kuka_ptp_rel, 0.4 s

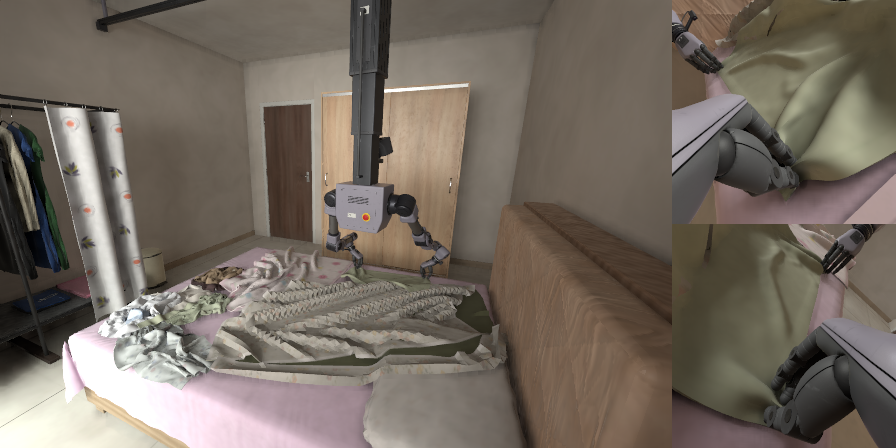R joints 39 10 32 43 -87 -116, 505 -277 498, 0 1 -100, -18 98 1, 12, tips 15 25 124, 21 56 125, 5 48 125, -11 50 122, -28 49 109. L joints 8 8 81 44 -92 -93, 409 225 499, 0 0 -100, 5 100 0, 0, tips 14 -38 126, 21 -52 126, 5 -53 127, -11 -48 122, -28 -49 109. Torso joints 273. Base. Camera -1448 -639 1380, 84 48 -25, 50 -87 1

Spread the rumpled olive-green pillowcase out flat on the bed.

R: PTP_REL {A1 -3.61, A2 0.41, A3 8.73, A4 0.98, A5 -2.93, A6 4.79}
R: GRIP(0.0)
R: SET_thumb({thumb_x 2.8, thumb_y 28.8, thumb_z -12.2})
R: SET_index({index_x -1.5, index_y -16.4, index_z -7.3})
R: SET_middle({middle_x 0.0, middle_y -10.9, middle_z -4.1})
R: SET_ring({ring_x 0.3, ring_y -1.0, ring_z 0.1})
L: PTP_REL {A1 -0.34, A2 0.37, A3 2.23, A4 0.46, A5 -0.76, A6 2.16}
L: SET_thumb({thumb_x 1.9, thumb_y -8.7, thumb_z -7.1})
L: SET_index({index_x -1.0, index_y 6.4, index_z -3.1})
L: SET_middle({middle_x 0.0, middle_y 2.9, middle_z -2.1})
